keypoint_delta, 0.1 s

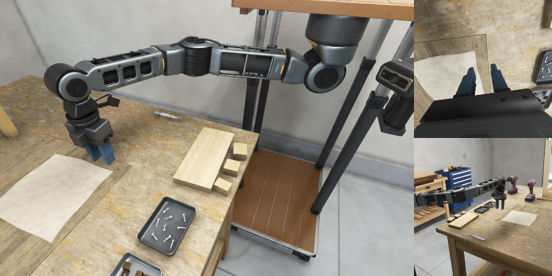R -292 439 435, 2 100 0, 94 -1 -34, 36. Camera 538, 0 65 76, 100 1 0

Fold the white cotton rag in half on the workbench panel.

R475510505498500499498501499
